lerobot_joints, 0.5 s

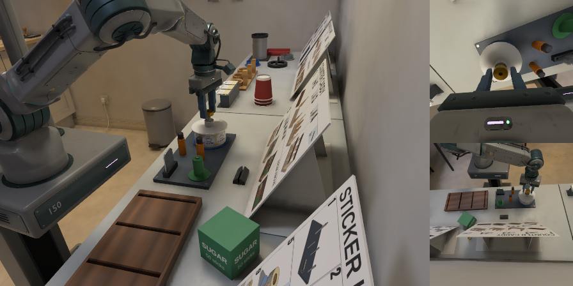R joints 1 56 76 107 -58 69 -76, 374 370 877, -1 1 -100, -15 -99 0, 40. Torso joints 450. Camera 745 -404 1235, -37 80 -48, 92 38 -6
{"j1.pos": 0.7, "j2.pos": 55.8, "j3.pos": 76.0, "j4.pos": 106.8, "j5.pos": -58.3, "j6.pos": 68.8, "j7.pos": -75.6, "grip.pos": 37, "t1.pos": 450.5}

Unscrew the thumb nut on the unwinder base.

{"j1.pos": -4.1, "j2.pos": 45.4, "j3.pos": 63.9, "j4.pos": 106.7, "j5.pos": -46.7, "j6.pos": 59.4, "j7.pos": -13.4, "grip.pos": 37, "t1.pos": 448.8}
